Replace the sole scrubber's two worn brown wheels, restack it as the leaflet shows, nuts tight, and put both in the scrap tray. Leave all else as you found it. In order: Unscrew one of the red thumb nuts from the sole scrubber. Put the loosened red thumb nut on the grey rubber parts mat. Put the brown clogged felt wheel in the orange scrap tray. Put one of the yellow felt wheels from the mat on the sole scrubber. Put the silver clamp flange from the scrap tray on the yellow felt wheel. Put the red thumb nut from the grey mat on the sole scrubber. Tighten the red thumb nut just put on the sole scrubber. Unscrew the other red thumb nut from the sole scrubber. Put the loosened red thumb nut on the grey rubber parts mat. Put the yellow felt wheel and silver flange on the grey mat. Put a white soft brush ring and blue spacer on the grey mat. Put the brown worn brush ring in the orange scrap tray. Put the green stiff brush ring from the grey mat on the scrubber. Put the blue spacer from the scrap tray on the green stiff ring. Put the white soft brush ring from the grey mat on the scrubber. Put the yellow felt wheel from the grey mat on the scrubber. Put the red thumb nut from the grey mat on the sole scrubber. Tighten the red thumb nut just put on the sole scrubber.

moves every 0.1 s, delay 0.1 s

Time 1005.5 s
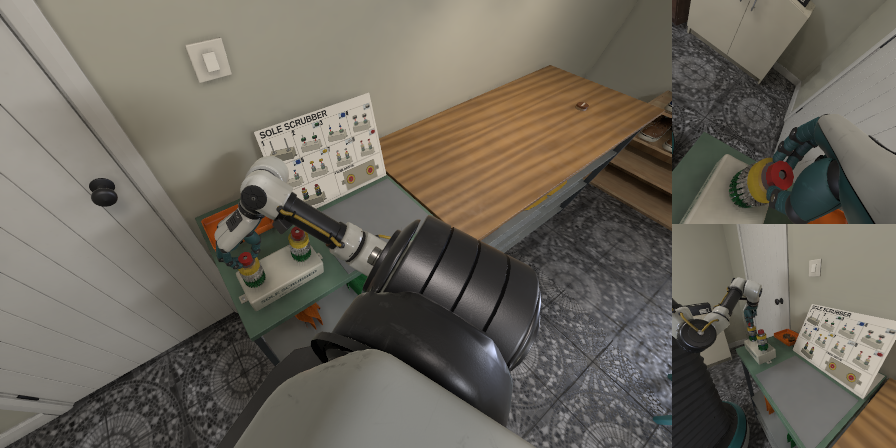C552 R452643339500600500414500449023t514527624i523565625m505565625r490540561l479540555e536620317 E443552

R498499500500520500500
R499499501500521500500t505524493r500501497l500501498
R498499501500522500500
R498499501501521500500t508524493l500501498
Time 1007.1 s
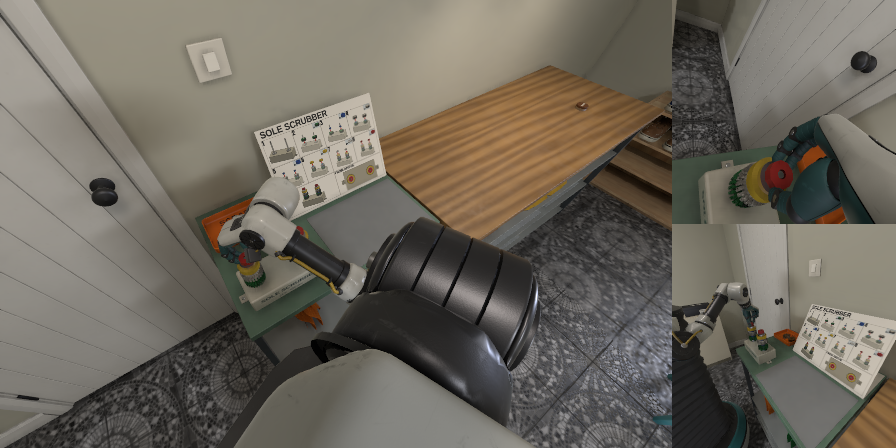C552 R451643339500600499401500513023t514527624i524564625m506565624r490543556l478541551e536628301 E443552

R499499499500513500500
R499499499500518500500
R499499499500521499500
R499499499501520499500
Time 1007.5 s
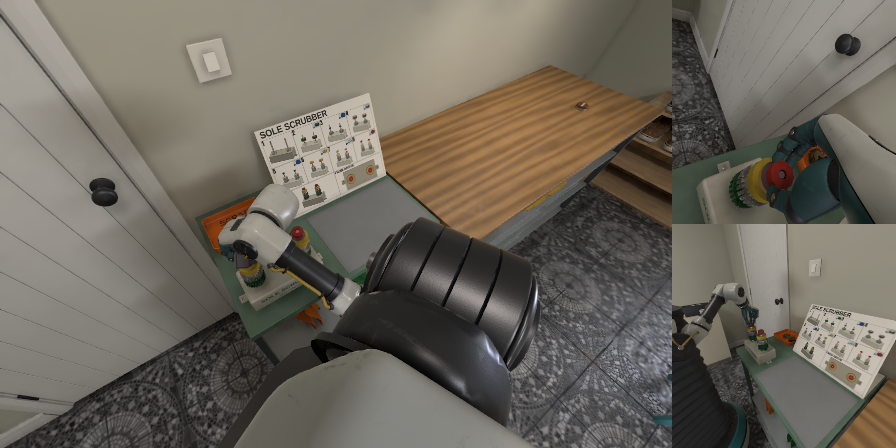C552 R451643339500600499405500531023t515527624i525564625m506566625r490543556l478541551e533630294 E443552

R499499500501514499500t510524492m499487495
hold
R500499500500500500500
hold
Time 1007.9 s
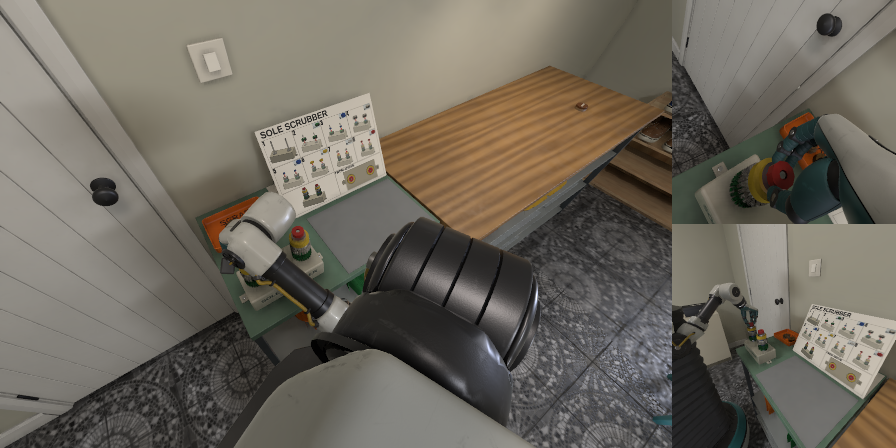C552 R452643339500600500411500545023t514527624i525564625m506566625r490543556l478541551e527632285 E443552

hold
R500499500t502522493
hold
R500499499500500500500t500521493
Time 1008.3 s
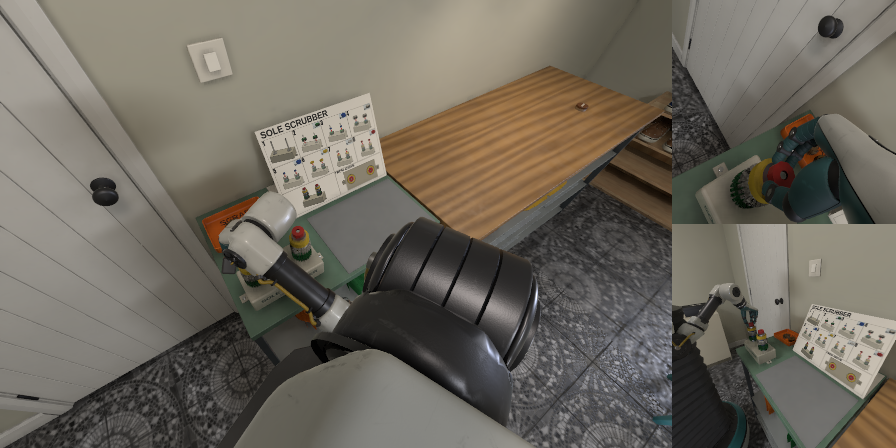C552 R452643339500600500410500544021t521529624i524563624m506566625r490543556l478541551e528632286 E443552

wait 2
R500499500
Rt499521493i498490497
R500499500500498500500t499512497i499494499m500492498
R500499501500493499500t500501500i500499500m500499500
R501499501500491499500t500498500i500502500m500502500
